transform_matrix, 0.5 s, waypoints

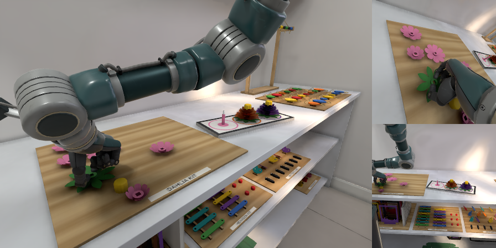R 472 -11 9, 12 7 -99, 50 -87 0, 7, tips 17 30 106, 18 62 108, 6 43 68, -10 41 61, -21 40 54. Base. Camera 100 158 261, 54 -77 -35, -82 -57 -2
matrix: 0.859 0.497 0.121 0.472 0.493 -0.868 0.066 -0.011 0.138 0.003 -0.990 0.009; gripper: 0.007; thumb: 0.017 0.030 0.106; index: 0.018 0.062 0.108; middle: 0.006 0.043 0.068; ring: -0.010 0.041 0.061; little: -0.021 0.040 0.054
base: 0.000 0.000 0.000

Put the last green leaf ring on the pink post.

matrix: 0.859 0.497 0.122 0.468 0.493 -0.868 0.067 -0.030 0.139 0.003 -0.990 0.049; gripper: 0.003; thumb: 0.018 0.031 0.106; index: 0.019 0.057 0.106; ring: -0.010 0.040 0.061; little: -0.020 0.040 0.055
base: -0.001 0.000 -0.001
